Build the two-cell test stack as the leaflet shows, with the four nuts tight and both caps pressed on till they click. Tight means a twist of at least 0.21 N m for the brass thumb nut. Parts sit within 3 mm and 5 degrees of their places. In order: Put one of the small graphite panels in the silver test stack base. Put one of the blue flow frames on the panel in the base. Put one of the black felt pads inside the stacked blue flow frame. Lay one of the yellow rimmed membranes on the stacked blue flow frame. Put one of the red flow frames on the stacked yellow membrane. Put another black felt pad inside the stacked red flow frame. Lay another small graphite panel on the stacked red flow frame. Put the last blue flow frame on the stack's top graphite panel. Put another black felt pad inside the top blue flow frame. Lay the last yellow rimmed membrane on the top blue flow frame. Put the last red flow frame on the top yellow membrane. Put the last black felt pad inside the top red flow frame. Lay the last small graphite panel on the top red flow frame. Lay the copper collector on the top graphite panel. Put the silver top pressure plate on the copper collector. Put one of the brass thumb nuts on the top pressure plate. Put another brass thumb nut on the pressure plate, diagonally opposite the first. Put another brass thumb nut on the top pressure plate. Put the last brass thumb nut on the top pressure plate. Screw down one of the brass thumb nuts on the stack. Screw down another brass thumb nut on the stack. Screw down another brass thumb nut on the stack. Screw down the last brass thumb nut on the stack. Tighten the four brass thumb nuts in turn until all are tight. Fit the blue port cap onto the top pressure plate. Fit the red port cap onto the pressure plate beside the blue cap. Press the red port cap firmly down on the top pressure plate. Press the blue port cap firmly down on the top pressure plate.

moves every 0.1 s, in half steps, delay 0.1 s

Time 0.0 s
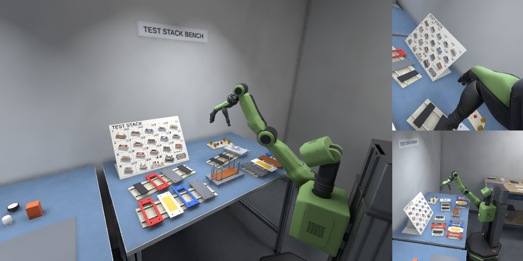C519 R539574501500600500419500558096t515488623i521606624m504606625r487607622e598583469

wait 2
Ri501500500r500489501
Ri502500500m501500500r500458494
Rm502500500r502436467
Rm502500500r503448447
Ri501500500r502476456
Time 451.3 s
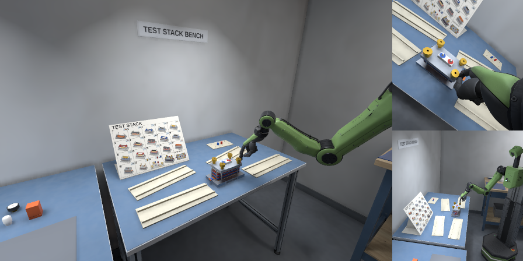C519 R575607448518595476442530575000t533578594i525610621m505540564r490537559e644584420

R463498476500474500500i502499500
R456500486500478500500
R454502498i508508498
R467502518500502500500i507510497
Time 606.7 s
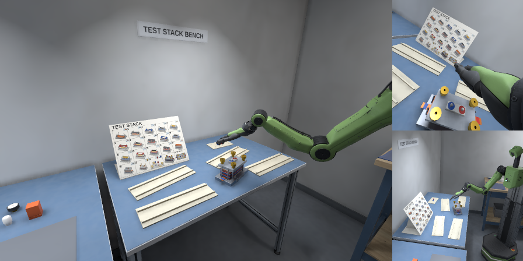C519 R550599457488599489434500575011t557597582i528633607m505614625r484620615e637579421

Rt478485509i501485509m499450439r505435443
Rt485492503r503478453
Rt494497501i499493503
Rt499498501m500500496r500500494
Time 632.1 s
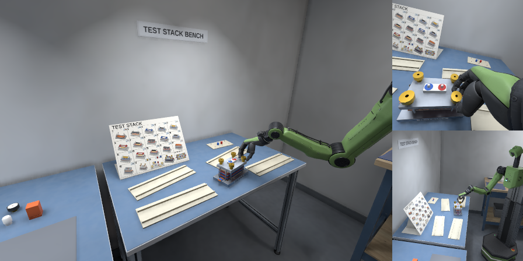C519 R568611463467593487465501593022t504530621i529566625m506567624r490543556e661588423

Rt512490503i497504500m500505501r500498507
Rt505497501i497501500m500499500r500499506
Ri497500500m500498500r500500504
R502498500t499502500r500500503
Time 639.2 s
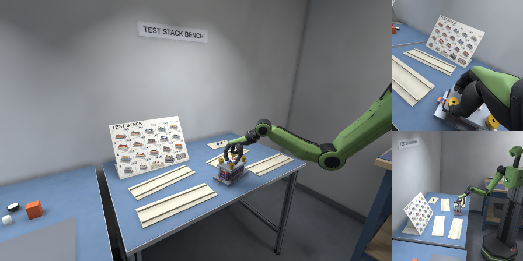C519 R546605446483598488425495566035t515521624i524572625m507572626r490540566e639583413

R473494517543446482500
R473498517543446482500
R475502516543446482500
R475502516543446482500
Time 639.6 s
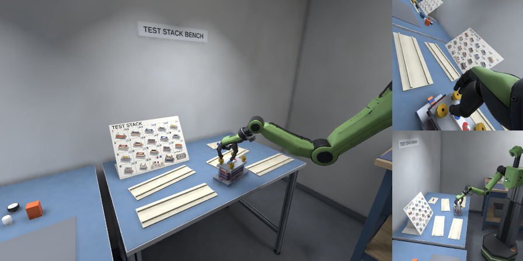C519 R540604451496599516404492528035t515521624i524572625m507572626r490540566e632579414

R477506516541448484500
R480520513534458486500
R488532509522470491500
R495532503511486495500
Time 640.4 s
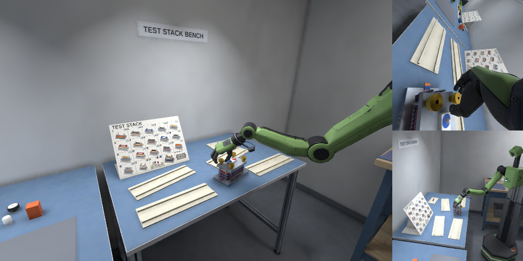C519 R536611455497591541400500493034t515522624i524572625m507572626r490540566e629576414

R500500500
Rt500503501i500496500m500495500
Rt500511500i500488500m500487500
R500498502i500488500m500487500
R500498502498502500500t500511500i500489500m500494500
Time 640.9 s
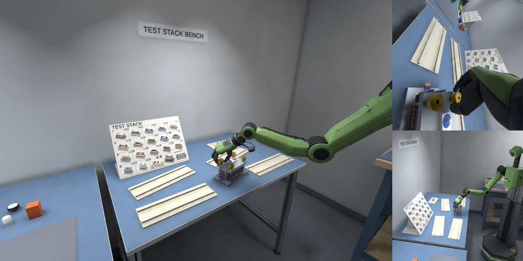C519 R536611455497591541400500493022t515527625i524563626m507564627r490540566e629576414

Rt500507498i499497499m499495498
Rt502523492i498490496m499488494r500500498
R500500502498502500500t504536483i496483492m498481490r500500497
R499498502494506499500t504540481i497480492m499479489
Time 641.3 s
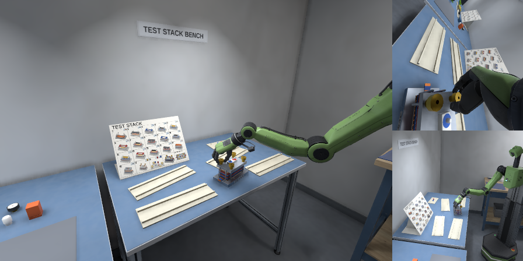C519 R536612455498592540400500495019t516529624i524562625m506563626r490540564e629576414

R499496502490512500500t503536484i497481493m499480490r500500497
R497496505480524503500t504539482i497480492m499478489r500500497
R497496505474534502500t503536484i496482493m497480490
R498496509472538504500t504533486i496485494m499482491r500501497
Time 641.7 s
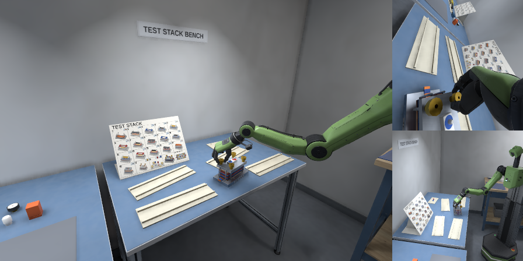C519 R536612455503596527401500511017t514529624i525560625m505563626r490540561e626574416

R500496508473540506500t506537483i496484493m500480490
R500496510473540508500t508541480i496483492m500478489r500501497
R502496510473540508500r500501497
R504496507476542510500i495484493m496478490
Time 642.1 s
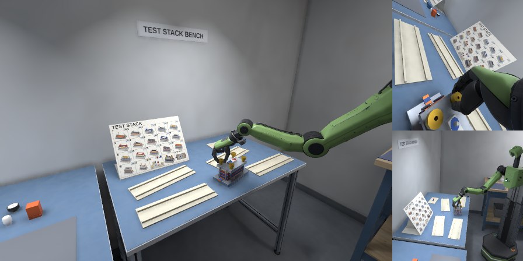C519 R536611455502600506408500539017t512529624i526559625m511563625r490542557e625572418

R504498507477540514500t510541480r500501499
R506498507477540516500
R506498509477542518500t515541480m493477489r500501499
R508498508478540520500
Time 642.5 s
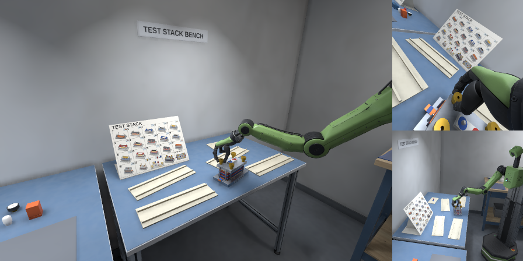C519 R536611455491599490424499565017t508530624i523559625m512563625r490543556e628574419

R508500508480538519500t517540480m493476488
R508500508483532516500
R508500506487522513500t518541480i497483493m493475488
R505500505494512510500
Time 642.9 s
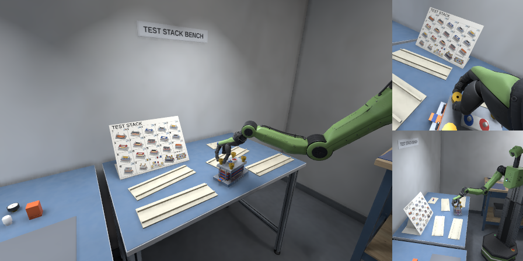C519 R536611456475595481440500580017t510529624i523560625m510564626r490543555e632577419

hold
hold
Rt513531487i497487494m497480491
Rt502512497i499495498m499494498
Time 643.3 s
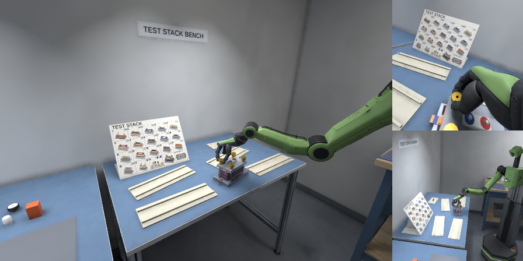C519 R536611456473595481441499581018t515528625i524560625m509563625r490543555e632577419

Rt496500500i500501500m500502501
Rt496499499i500502500m500503500
Rt497498499i500503500m500504500
Rt498497499i500503500m500504500
Rt501493500i500510500m499508500r500498504
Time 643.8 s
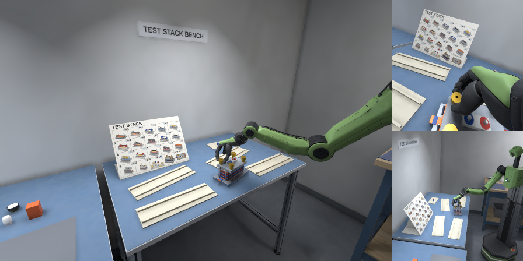C519 R536611456473594481441500581025t511525624i524564626m509567626r490543555e633577419

R502500500t503494500i499510500m498505500r500497506
R500500498t503497500i499506499m498503499r500497507
Rt502501500i500501500r500499506
Rr500500505
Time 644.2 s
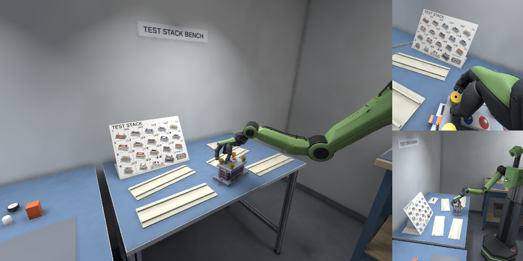C519 R537611456473594481441500581038t514520624i523572625m507572625r490540562e633577419

R500496498t501501500
R500492500t501501500
R500484500
R503474503501498498500
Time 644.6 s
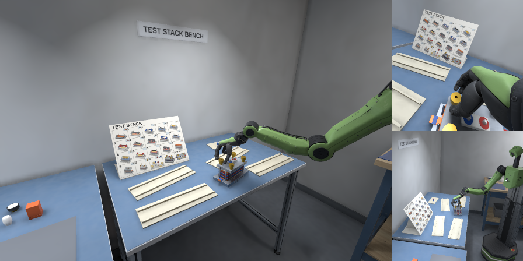C519 R537610456473594481441500581036t515521624i524572626m507572625r490540566e632577419

R515468513516484490500
R528472524529470483500
R536484531536462477500
R537494534539458474500
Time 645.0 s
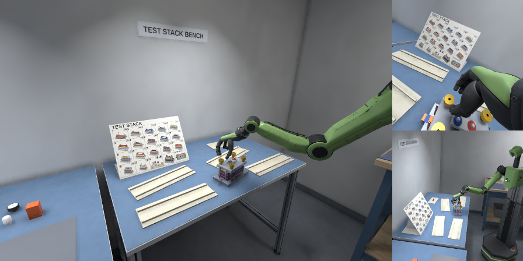C519 R541604460484598492430494571035t515522624i524572626m507572625r490540566e634577422

R538500532539456474500
R538502532539458474500
R541504534539458472500
R538506532537460473500
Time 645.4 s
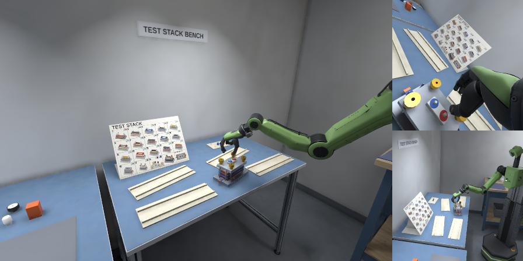C519 R550604469501598519410493543035t515522624i524572626m507572625r490540566e638578425

R530520524526468479500
R518532514516480488500
R508532506507492494500
R502524501501498498500
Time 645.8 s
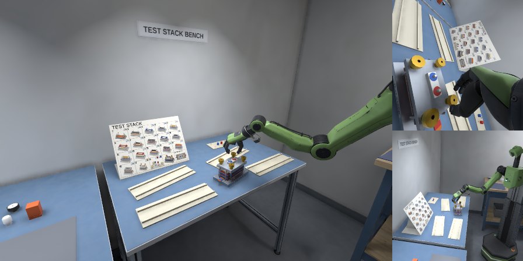C519 R556609474508593537403499523035t515522624i524572626m507572625r490540566e642580425

R500514500
hold
hold
hold
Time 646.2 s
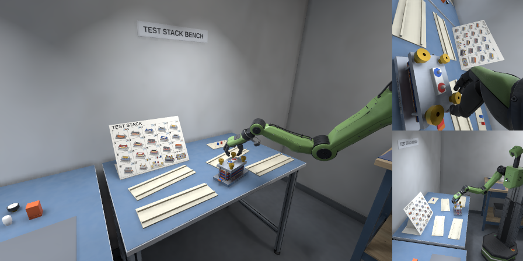C519 R556611474508593537403500522035t515522624i524572626m507572625r490540566e642580425

Rt500508500i500491500m500492500
R501498498t500511500i500487500m500488500
Rt500511500i500487500m500488500
R500498500498502500500t500502500i500496499m499495500
Rt502513496i498492497m499494497r500500499
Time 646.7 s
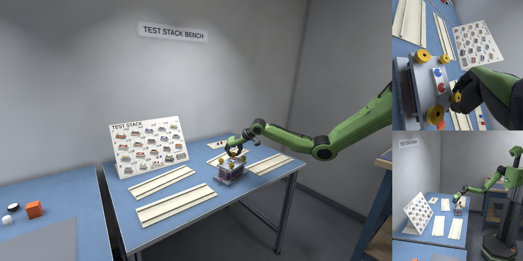C519 R556611474508593536403500523021t515527625i525562627m507564626r490540566e642580425

R500500500498502500500t503529489i497486494m499487493r500500497
R500500502494506501500t505540481i496481492m499482490
R500498502490514502500r500500497
R499496504483526506500t506539482i496480492m499480491r500500497
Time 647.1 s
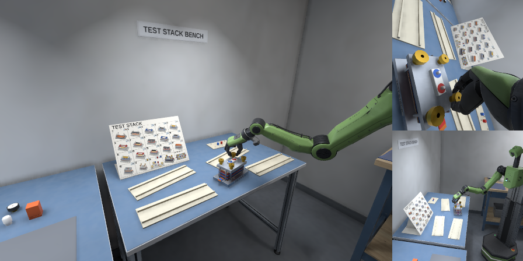C519 R556612474510594532404500528018t515530624i524562625m506564625r490540563e641579426

R499496506478534509500i496479492
R499496506476538512500r500500497
R501496506477540514500
R504498507479540515500t505539481r500501497
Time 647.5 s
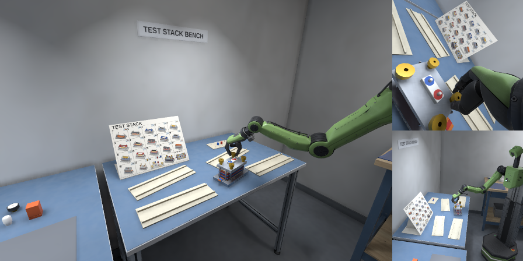C519 R556611474508599513416500554018t516529624i523562626m507563625r490540559e639577427

R503498505479540515500
R503498505481540517500
R503498505482540521500t503539481r500501499
R505498503483540523500
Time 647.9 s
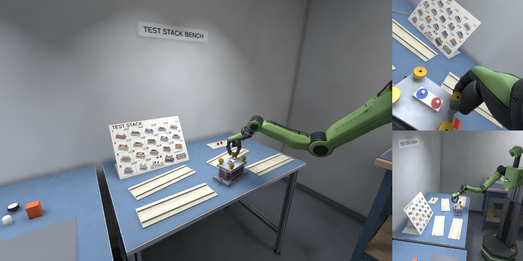C519 R556611475496600497435500576018t517529624i523562626m507562624r490541557e641578429

R507498503483538525500
R507500503486536526500t501539481m499483492r500501499
R507500503486534528500
R506500501489528523500
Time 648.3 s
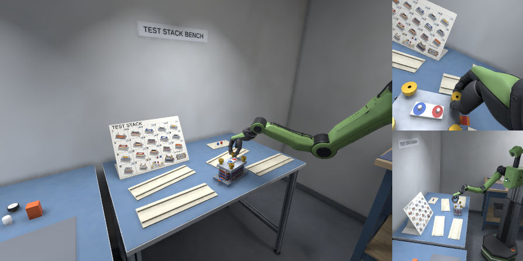C519 R556611475476596489459500591018t517529624i523561626m507562624r490543556e646580429

R506500501492520518500
R504498499496510511500
R502498500
hold
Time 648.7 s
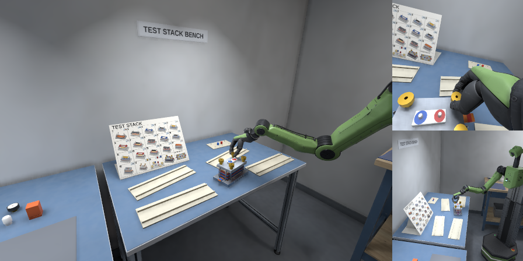C519 R557611475467594488467500594018t516529624i523561626m508562624r490543556e649582428

R502498500
Rt500531488i499485494m498487495
Rt499511497i500495498m499495499
Rt500499500i500501500m500501500
Rt500498500i499503500m501502500
Rt500498500i499503500m501503500
Rt500497499i499504500m501504500
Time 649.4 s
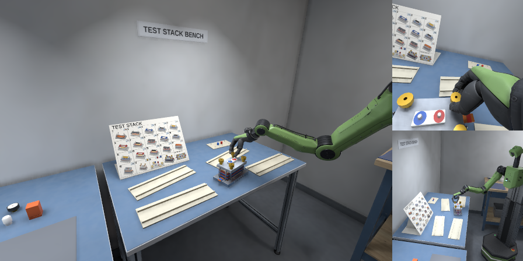C519 R557611475466593488467500594024t517525625i523564626m508565624r490543556e649582428

Rt499493499i499510499m500509500r500498504
Rt499495499i500509499m499506500r500497506
R498500499t499498500i501505500m498504501r500497507
Rr500499506
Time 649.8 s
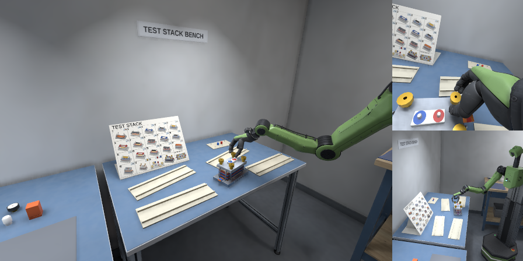C519 R557611475466594488467500594038t516520624i523573625m507572624r490540561e649582428

Ri501499500
R500498498
R500492498r500501501
R502482500
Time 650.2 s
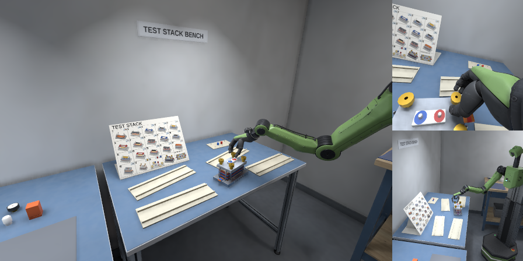C519 R557610475466593488467500594036t515521624i524572625m506572625r490540565e649582428

R502474500503498495500r500500501
R504470491511482487500
R508472482522464478500
R512482474527454475500
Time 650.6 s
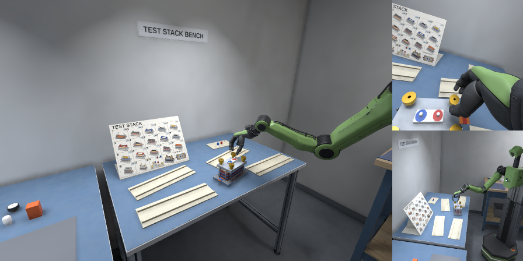C519 R558605473476597493454495589036t515521624i524572625m506572625r490540566e648581429

R514492472529450475500
R514498472529450475500
R514500472529450475500
R514502472529450475500
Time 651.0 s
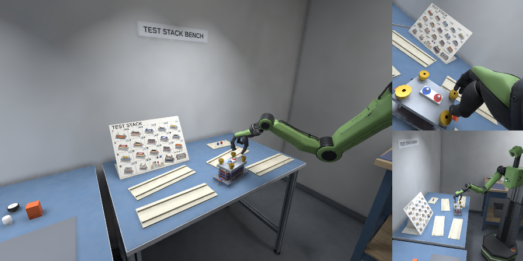C519 R562604468495599509424490564036t515521624i524572625m506572625r490540566e649583426

R516504472529450475500
R516504472529448475500
R516508472527452475500
R511520479520464481500
